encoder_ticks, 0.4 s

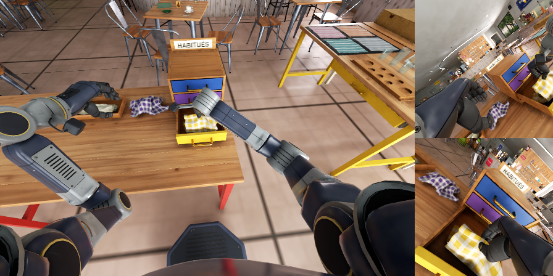R joints 11 52 -60 83 14 -79 48, 595 -16 153, 11 1 -99, 99 5 11, 0, tips 15 44 122, 19 59 125, 4 57 125, -13 52 122, -27 55 109. L joints 22 35 8 119 42 -97 -23, 502 260 324, 46 -17 -87, -82 30 -50, 40, tips 15 -19 124, 21 -74 125, 4 -74 125, -12 -75 122, -28 -77 109. Torso joints 591. Base. Head -6 54. Camera 106 -6 662, 58 -6 -81, -10 -100 0
2176,2641,1369,2991,2203,1144,2594,0,15,44,122,19,59,125,4,57,125,-13,52,122,-27,55,109,2304,2441,2139,3401,2525,940,1786,40,15,-19,124,21,-74,125,4,-74,125,-12,-75,122,-28,-77,109,591,0,0,2048,1984,2667

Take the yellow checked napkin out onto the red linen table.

2173,2672,1383,3028,2205,1101,2592,0,19,66,111,20,41,118,5,50,122,-13,53,122,-27,55,109,2303,2440,2139,3401,2525,940,1786,41,15,-19,124,21,-74,125,4,-75,125,-12,-74,122,-27,-77,109,591,0,0,2048,1985,2667
